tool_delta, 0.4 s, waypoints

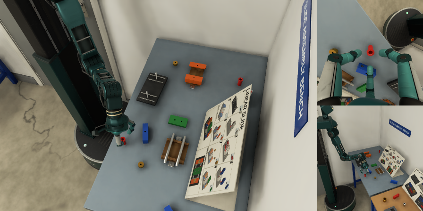R -223 1051 527, 0 100 0, -2 0 100, 50, tips 0 -33 153, 29 17 152, -29 16 152. Base. Camera 1128, -5 84 54, 100 6 0

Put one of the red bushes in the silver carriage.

R502498539500500500501t500500500i500500500m500500500
